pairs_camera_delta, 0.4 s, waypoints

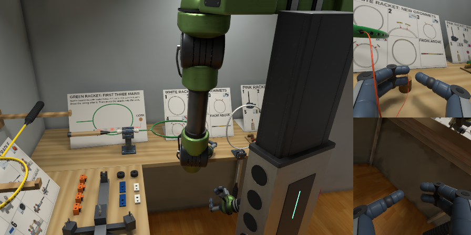R 183 398 1363, -55 -15 82, 61 -74 27, 29, tips 0 -23 130, 12 22 131, -12 22 131. L 156 124 1481, 10 -41 91, 99 7 -8, 10, tips 0 14 130, 12 -13 131, -12 -13 131. Base. Camera 1561, 3 -91 -42

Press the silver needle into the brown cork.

R: position x=+0 y=+0 z=+0 rotation rx=-0.3 ry=+0.0 rz=+0.1 grip=+1 thumb thumb_x=+0 thumb_y=+0 thumb_z=-1 index index_x=+0 index_y=+0 index_z=-1 middle middle_x=+0 middle_y=+0 middle_z=-1 | L: position x=+0 y=-3 z=+5 rotation rx=-0.1 ry=-0.6 rz=-0.5 thumb thumb_x=+0 thumb_y=+0 thumb_z=+0 index index_x=+0 index_y=+0 index_z=+0 middle middle_x=+0 middle_y=+0 middle_z=+0 | base forward=+0 left=+0 turn_left=+0.0
